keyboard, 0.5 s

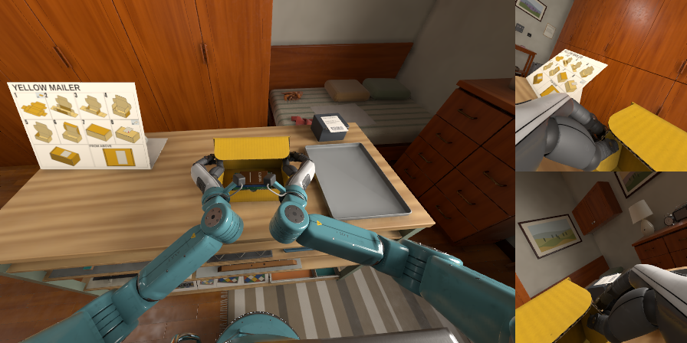R 89 375 390, -33 29 90, 91 -16 39, 0, tips 17 44 123, 21 59 126, 5 56 123. L -119 380 385, 24 31 92, 94 17 -30, 0, tips 24 -45 122, 23 -59 128, 4 -54 123. Base. Head -4 48. Camera 1332, 0 74 67, 100 0 0

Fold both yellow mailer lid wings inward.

R> d1 f19 s10 i3 q1 thumb -1 0 0 index 0 -1 -1 middle -1 2 1 L> a1 f18 s10 i3
